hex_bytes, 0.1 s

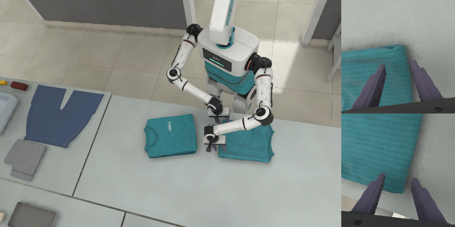R 59 1669 741, 20 98 -6, -96 21 17, 53. L 21 1669 561, 20 98 -7, -96 21 17, 50. Base. Camera 2540, -16 88 44, 98 18 0

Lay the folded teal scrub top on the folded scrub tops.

7FC80A8467D27EE80793A7FE8138447C67EB803968800800800
